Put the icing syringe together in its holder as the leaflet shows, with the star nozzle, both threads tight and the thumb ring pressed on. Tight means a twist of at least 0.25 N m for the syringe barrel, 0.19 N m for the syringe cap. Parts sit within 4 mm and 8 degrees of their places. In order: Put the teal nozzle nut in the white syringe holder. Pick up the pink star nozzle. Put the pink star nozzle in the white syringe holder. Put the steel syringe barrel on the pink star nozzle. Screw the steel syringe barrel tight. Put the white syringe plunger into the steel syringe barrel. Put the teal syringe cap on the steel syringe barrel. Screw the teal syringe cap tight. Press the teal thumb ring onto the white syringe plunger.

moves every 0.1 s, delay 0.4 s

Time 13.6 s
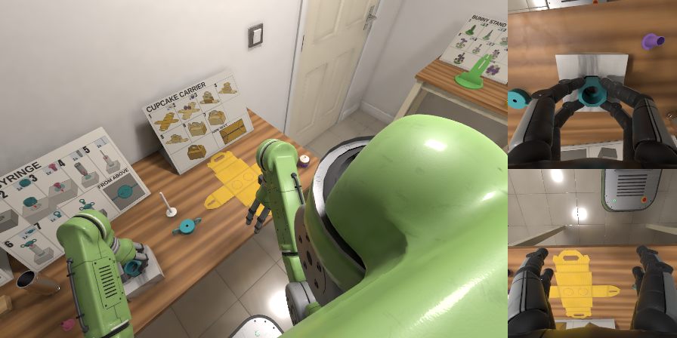C552 R513667342500600500427500432126t518426647i518574647m482574647r482426647e529630271 L410685304500600501418500443021t519518646i518481646m482481646r482519646e442641237

Li501522491m501522491r501478491
L499502499i501522491m501522491r501478491
L499496498i501522491m501522491r501478491
L499489498i501522491m501522491r501478491
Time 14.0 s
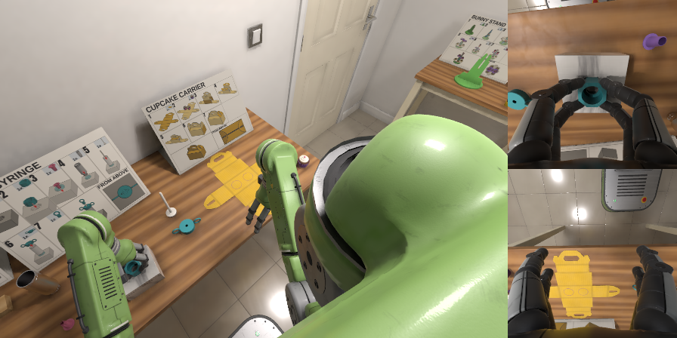C552 R513667342500600500427500432126t518426647i518574647m482574647r482426647e528630271 L409686304499600502418500443021t519518645i518481646m482481646r482518645e441641237

L500484498i501522491m501522491r501478491
L503483498500499500500i502522491m502522491r502478491
L503488499i502522491m502522491r502478491
Li502522491m502522491r502478491
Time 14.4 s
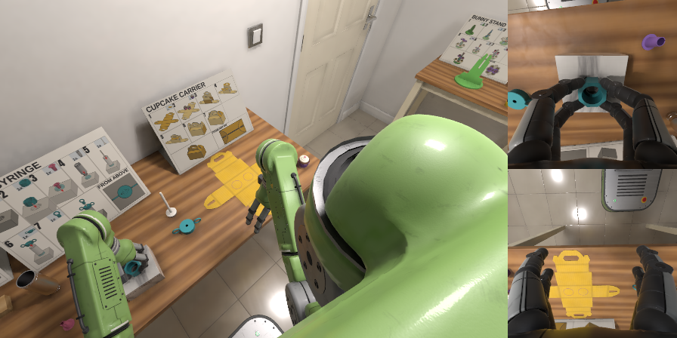C552 R513667342500600500427500432126t518426647i518574647m482574647r482426647e529630271 L410685303499600501418500443020t519518645i518481646m482481646r482519645e442641236

Li502522491m502522491r502478491
L500500499t498486495i502522491m502522491r502478491
Li502522491m502522491r502478491
Li502522491m502522491r502478491
